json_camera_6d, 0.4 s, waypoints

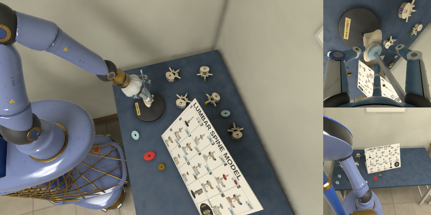R -69 -61 964, 48 26 84, 86 -31 -40, 62, tips 0 -39 146, 34 19 146, -34 20 147. Base. Camera 1001, -3 -42 -91
{"arm": {"position": [-0.069, -0.061, 0.964], "rotation": [-0.152, -0.916, 0.372, 0.862, -0.307, -0.404], "gripper": 0.062, "thumb": [0.000, -0.039, 0.146], "index": [0.034, 0.019, 0.146], "middle": [-0.034, 0.020, 0.147]}, "base": [0.000, 0.000, 0.000]}

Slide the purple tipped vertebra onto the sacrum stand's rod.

{"arm": {"position": [-0.088, -0.074, 0.936], "rotation": [-0.152, -0.916, 0.372, 0.862, -0.307, -0.404], "gripper": 0.063, "thumb": [0.000, -0.039, 0.146], "index": [0.034, 0.019, 0.146], "middle": [-0.034, 0.019, 0.147]}, "base": [0.000, 0.000, 0.001]}
